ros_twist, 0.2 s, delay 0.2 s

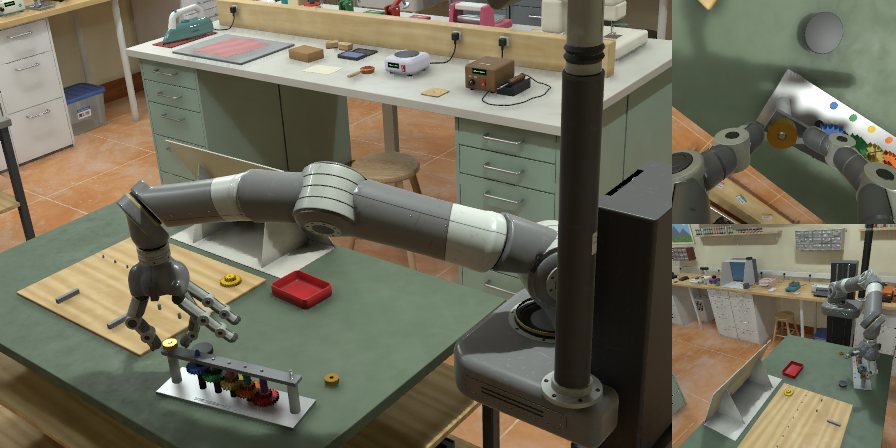R 696 335 111, 0 0 -100, -72 -69 0, 35, tips 0 -30 176, 30 125 157, 0 28 178, -30 123 158. Base. Camera -591 1182 1042, 63 -65 -43, -74 -66 -8

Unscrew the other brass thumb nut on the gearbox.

twist: {linear: {x: 0.000, y: 0.007, z: 0.000}, angular: {x: 0.01, y: 0.01, z: -1.92}}
gripper: {position: 0.035}
thumb: {thumb_x: 0.000, thumb_y: 0.000, thumb_z: 0.000}
index: {index_x: 0.000, index_y: 0.000, index_z: 0.000}
middle: {middle_x: 0.000, middle_y: 0.000, middle_z: 0.000}
ring: {ring_x: 0.000, ring_y: 0.000, ring_z: 0.000}
cmd_vel: {linear: {x: 0.000, y: 0.000}, angular: {z: 0.00}}
